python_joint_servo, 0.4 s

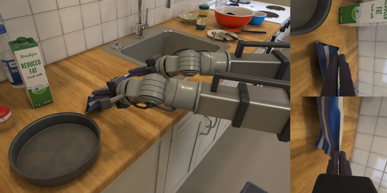R joints -39 116 117 -49 -45 -32, 752 241 1002, 89 4 -46, 46 2 89, 2. L joints 26 73 62 37 -36 -133, 742 412 1001, 88 4 -47, 47 2 88, 3. Torso joints 623. Camera 282 734 1398, 51 -62 -59, -76 -65 3
right.servo_j([-0.684, 0.116, 0.117, -0.855, -0.779, -0.552])
right.gripper.move(0.002)
left.servo_j([0.448, 0.073, 0.062, 0.641, -0.620, -2.316])
left.gripper.move(0.003)
torso.move(0.623)

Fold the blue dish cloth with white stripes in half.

right.servo_j([-0.709, 0.106, 0.108, -0.737, -0.861, -0.618])
right.gripper.move(0.000)
left.servo_j([0.468, 0.061, 0.050, 0.543, -0.718, -2.249])
left.gripper.move(0.006)
torso.move(0.625)
